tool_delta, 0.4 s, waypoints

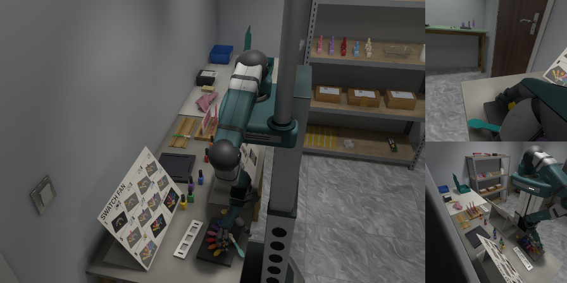R 66 1131 854, 31 84 -45, -83 1 -56, 96, tips 15 -12 123, 21 102 125, 4 106 125. Base. Camera 1193, -2 60 80, 100 3 0

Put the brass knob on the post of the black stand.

R505500497505491492500t500501501i500503499m500500500 B500500500
